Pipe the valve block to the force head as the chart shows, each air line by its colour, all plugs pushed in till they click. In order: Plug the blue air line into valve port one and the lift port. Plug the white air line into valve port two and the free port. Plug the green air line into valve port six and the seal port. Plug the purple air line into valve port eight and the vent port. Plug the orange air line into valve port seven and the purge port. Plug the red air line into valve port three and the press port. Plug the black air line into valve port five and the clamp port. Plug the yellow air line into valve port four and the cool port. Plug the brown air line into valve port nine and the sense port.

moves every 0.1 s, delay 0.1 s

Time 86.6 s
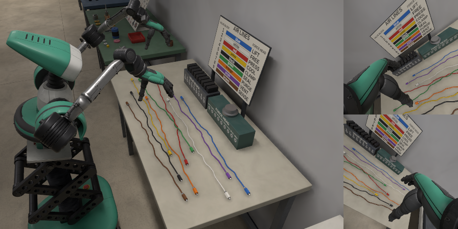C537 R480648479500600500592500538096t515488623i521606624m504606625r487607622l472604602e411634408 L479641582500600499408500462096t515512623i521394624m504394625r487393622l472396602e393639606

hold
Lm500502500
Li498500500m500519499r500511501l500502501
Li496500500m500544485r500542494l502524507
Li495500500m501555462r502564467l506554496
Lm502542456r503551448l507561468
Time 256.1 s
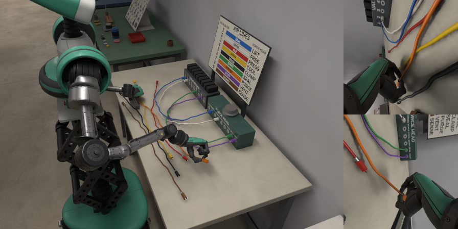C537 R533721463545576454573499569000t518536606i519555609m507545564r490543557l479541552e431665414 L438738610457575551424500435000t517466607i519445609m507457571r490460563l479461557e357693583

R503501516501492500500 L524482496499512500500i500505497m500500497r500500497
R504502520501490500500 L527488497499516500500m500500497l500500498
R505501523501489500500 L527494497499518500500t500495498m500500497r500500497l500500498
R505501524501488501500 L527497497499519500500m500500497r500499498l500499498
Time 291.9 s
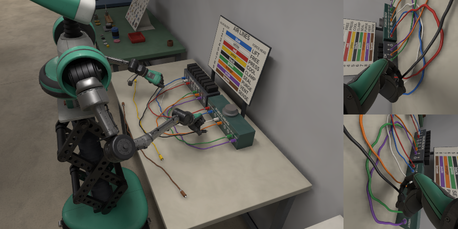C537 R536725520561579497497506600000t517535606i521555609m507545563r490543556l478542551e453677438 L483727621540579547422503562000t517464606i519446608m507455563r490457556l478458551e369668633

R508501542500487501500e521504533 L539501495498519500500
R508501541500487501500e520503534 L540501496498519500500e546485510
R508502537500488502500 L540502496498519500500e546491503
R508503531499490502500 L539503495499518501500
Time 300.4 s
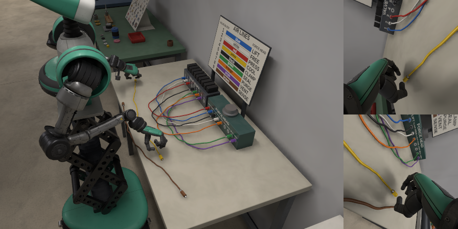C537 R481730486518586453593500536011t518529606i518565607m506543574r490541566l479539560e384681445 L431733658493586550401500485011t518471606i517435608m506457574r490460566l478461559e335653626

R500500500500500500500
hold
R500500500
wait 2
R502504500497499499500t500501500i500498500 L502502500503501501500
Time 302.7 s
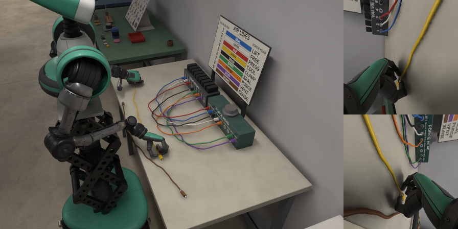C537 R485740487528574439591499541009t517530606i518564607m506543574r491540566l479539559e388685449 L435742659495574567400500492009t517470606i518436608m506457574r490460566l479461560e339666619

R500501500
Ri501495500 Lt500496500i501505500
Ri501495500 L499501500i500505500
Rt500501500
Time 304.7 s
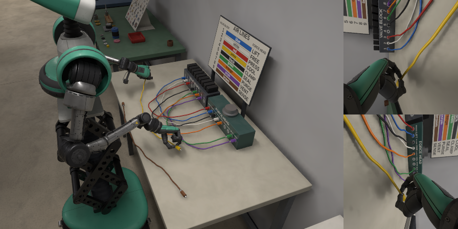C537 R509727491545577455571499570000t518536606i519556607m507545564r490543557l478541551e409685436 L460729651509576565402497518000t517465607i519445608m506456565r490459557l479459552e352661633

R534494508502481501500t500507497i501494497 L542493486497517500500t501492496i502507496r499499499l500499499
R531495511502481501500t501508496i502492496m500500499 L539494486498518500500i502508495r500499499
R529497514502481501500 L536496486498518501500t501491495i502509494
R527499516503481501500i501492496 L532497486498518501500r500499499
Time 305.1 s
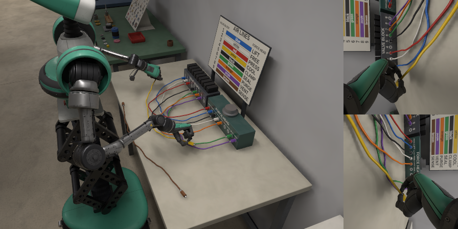C537 R522725496555578470550498587000t518536606i520556608m507545563r489543556l478542551e426680428 L477727645523577559409496542000t517465606i520445609m506455563r490458556l478458551e365661637

R525500517503481501500 L529498485499517501500i501509495
R523500518502480501500 L527500485499517501500
R522501519502480501500 L526501484499518501500
R522502520502481502500 L525501485499518501500
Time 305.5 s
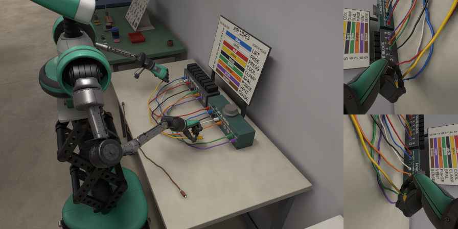C537 R532725504560579488524497597000t518536606i519556608m507545562r489543556l478542551e443672425 L489727639535579551422494563000t517464606i520445609m506455563r490457556l478458551e375660640

R521502520502481502500 L525500486499517501500
R521502520502480501500 L525500486499517501500
R522502519502480501500 L525501486500517501500
R522502519501481502500 L525502486500517501500
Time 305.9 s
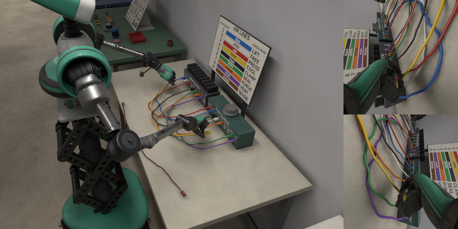C537 R540726512561580503500496600000t518536606i519556608m507545562r489543556l478542551e456666427 L498727634544580541438494578000t517464606i520445609m506455563r490457556l478458551e384658641

R522503520501481503500 L525503486500517502500t501492496i500508495
R521505520501482504500 L524506487499516503500t501493497i500507496
R519507518501483504500 L523509489498513504500t501494497
R515509514500487504500 L519510492498509504500t501495498i500506497
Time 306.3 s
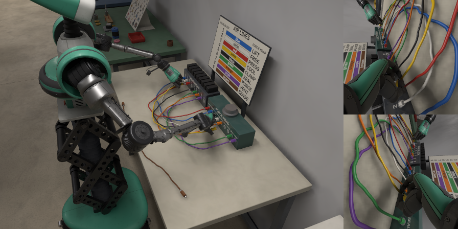C537 R550728522553582520472495596000t518536606i519556608m507545562r489543556l478542551e468667442 L510730627549582528460493591000t517464606i519445609m506455563r490457556l478458551e400662635

R509508509499492504500t500507497 L513509495499506503500i500505497
R504504504t500505498i501496498 L506506497m500500501r500500501
R501501501500499501500t500504498 Ll500501501
Rt500504499m500500501
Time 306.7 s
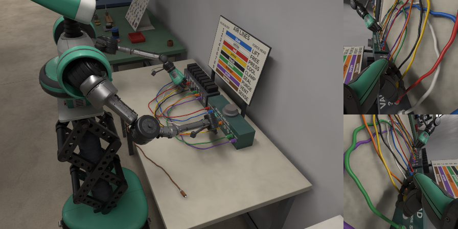C537 R553730524548584523465494594000t518536606i519556608m507545562r489543556l478542551e472668449 L514733625548584525465493593000t517465607i518445609m506455564r490457557l478458552e406664632

Ri500497498r500500501l501500501
Rm500500502
hold
hold
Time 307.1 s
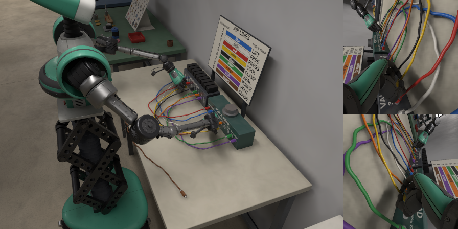C537 R553730524548584523465494594000t518537606i518556608m507545564r490543557l479542552e472668450 L514733625548584525465493593000t517465607i518445609m506455564r490457557l478459552e406664632

hold
R504500501499500500500 L505499502499500501500
R509501503499499501500 L510499504499501502500
R512501505 L513498504499501502500
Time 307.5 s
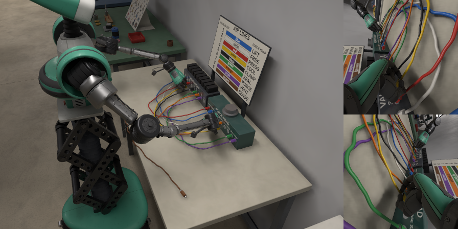C537 R554731525548585523465495593000t518537606i518557608m507545564r490543557l479542552e473668452 L515733626547585524465493594000t517465607i518445609m506455564r490457557l478459552e409664630

R512501505499499501500 L512498505500501502500
R510500504 L510498504
R507499503 L509498503
R507498502500500500500 L507499503
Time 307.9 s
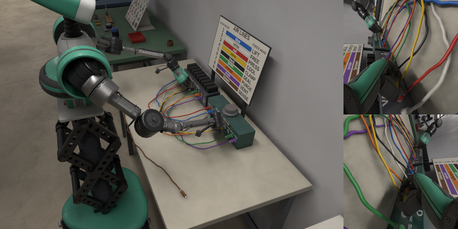C537 R559731527547585523464495593000t518537606i518557608m507545564r490543557l479542552e476666458 L520733628546586523466493594000t518465607i518445609m506455564r490457557l478459552e414663628

R507499501 L507498504m500501501l501500500
R507499501t500504498i501495498r500499500 L507498504t499494497i501506497
Lt499493497i501507496m500500499r500500499l501499499
Rt499505497i501493497m500500499r500500499l500500499 Lt499492497i501508496l500499499
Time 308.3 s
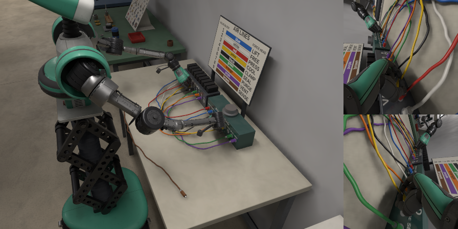C537 R559731527547586523464495593000t519537606i519557608m507545564r490542558l479542552e477666461 L520732628546586523467493594000t519465606i519444608m506456564r490457557l478459552e416663626

Rt499506497 Lt499491496i502509495
Rt499507497i502492496 Lt499490495
Rt499508496i502491495m500500499
R505499501r500501499
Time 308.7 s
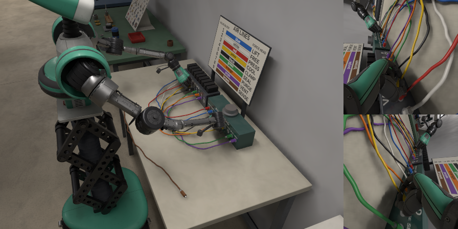C537 R560731527547586523464495593000t520537606i520557608m507545563r490543557l478542551e477666461 L520732628546586523466493594000t520464606i519444608m506455563r490457556l478458551e416663626

Li501510495
R504499501 L504500503
R501500500 L502500501
R497501499 L498500500
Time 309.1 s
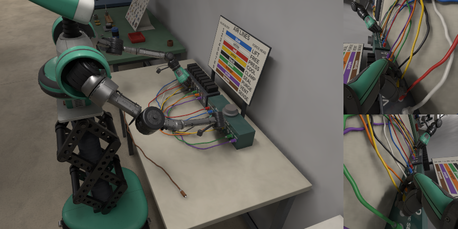C537 R559730527547585523464495593000t520537606i519557608m507545563r490543556l478542551e477666460 L520732628546586523466493594000t520464607i519444608m506455563r490457556l478458551e416663627

R493501498 L494501498
R490500497t499507497i501493496 L490501496
R491499497t499504498i500495498 L491500496t499493497i501507496r500499499
Rt499503498i500496498 Lt499496498i501505497r500499500
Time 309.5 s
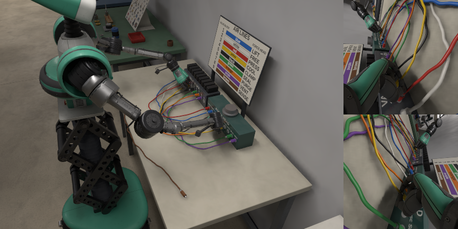C537 R557731526547585522464495593000t519537606i519556608m507545563r490543556l478542551e475667456 L518733627546586523466493594000t519464607i519445609m506455563r490457556l478458551e412664629

Rm500500501r500499501l500500501 Lm500500501
Lr500501501l501501501
Rt500504499
L500499500
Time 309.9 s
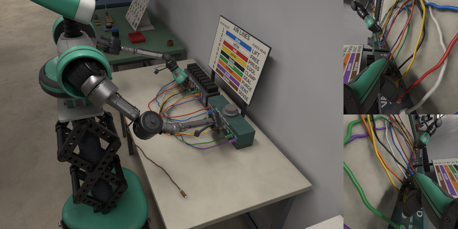C537 R556731526547585523464495593000t518536606i519556608m507545564r490542557l478542552e475667455 L517733627546586523466493594000t518464607i519445609m506455564r490458557l478459552e411664629

hold
hold
hold
R500501500500499500500 L500500500500501500500
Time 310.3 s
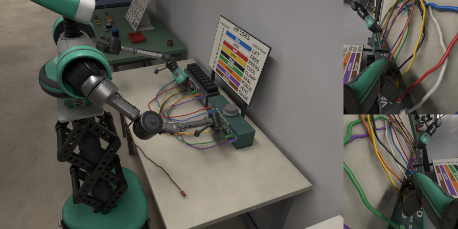C537 R556731526547585523464495593000t518537606i518556608m507545564r490542557l478542552e475667455 L517732627546586523466493594000t518464607i519445609m506455564r490458557l479459552e411664629

R501502500500498500500 L501501500500503500500
R502501501500497500500 L502501501500503499500
R504501502 L504501501500502499500
R506500503 L506501502500501500500
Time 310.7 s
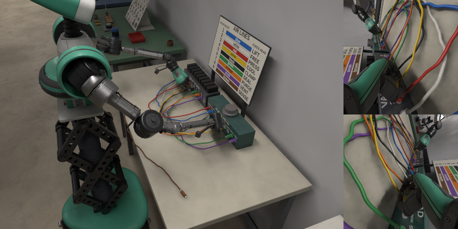C537 R557731526546585524461495592000t518537606i518556608m507545564r490542557l478542552e476667458 L518733627548585521469493595000t518464607i519445609m506455564r490458557l479459552e413664628

R507500503 L508500503
R508500502 L508499504
R509499502 L507499504
R506499501500500500500 L506499503m500500501
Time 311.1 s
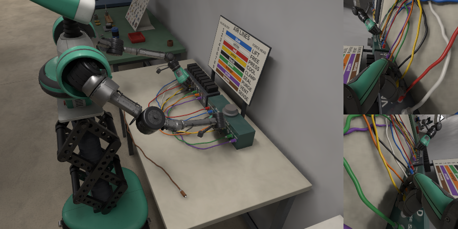C537 R560731527546586524461495592000t519537606i518557608m507545564r490542557l478542552e477666462 L520733628547586521470493595000t519464606i519445608m506455564r490458557l479459552e416663626

Rt499504498 L505499503t499494497i501506497
Rt499505497i501494497 Lt499493497i501507496m500500499l500499499
Rt499506497i501493497r500501499l501500499 Li502508496r500499499
Rt500507497i502492496m500500499 Lt499492496
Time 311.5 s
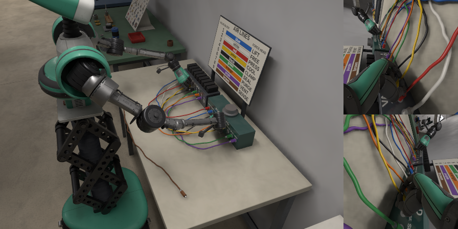C537 R560731527546586524461495592000t519537606i518557608m507545564r490543557l478542552e478666463 L520733628547586521470493595000t520464606i519445608m506455563r490458557l478458551e417663625

Rt500508496 Lt499491496i502509495
Ri502491495
R503500501
hold
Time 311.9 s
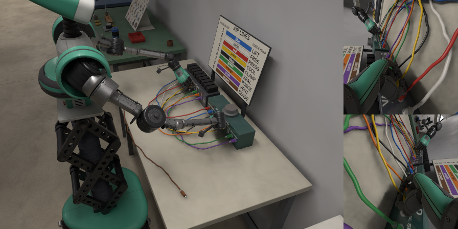C537 R560731527546585524461495592000t519537606i520556608m507545563r490543556l478542551e478665463 L521733628547586521470493595000t521464606i520445608m506455563r490457556l478458551e417663626

R505499501 L505499503501500499500
R507498502501500499500 L506499504501500498500
R510497503502500497500 L508498505501500497500
R513497503502500496500 L511498506501500496500
R515496503501501497500 L512497507
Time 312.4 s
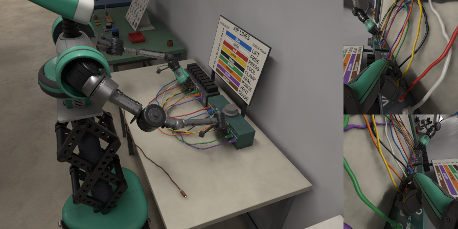C537 R561731527547584526460494592000t520537606i520556608m507545563r490543556l478542551e478665465 L521733628549584522470493595000t521464606i520445608m506455563r490457556l478458551e416664625

R515496503 L513497508501500498500
R513498503500501499500
R512498502
R509498501 L510498505
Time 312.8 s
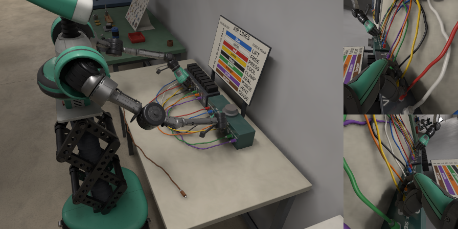C537 R562730528549583526460495592000t520537606i520557608m507545563r490543556l478542551e478665466 L521732628551583522470493595000t521463606i521444607m506455563r490457556l478458551e417664625

R505499501 L507499503
R501500500 L503500501
R497500499 L501500500
R497500499 L501500499500500499500
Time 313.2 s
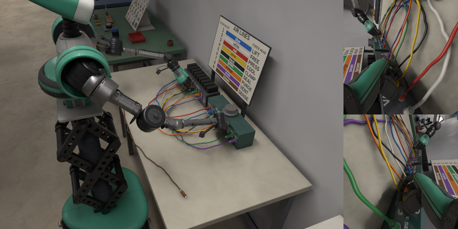C537 R562730528550583526461495592000t520537606i520557608m507545563r490543556l478542551e477666462 L521733628551583523470493595000t521464606i520444608m506455563r490457556l478458551e414664627

R498500500500500500500
Rt499507497i500492496
Rt499506497i500493496
Rt500507496i501492496
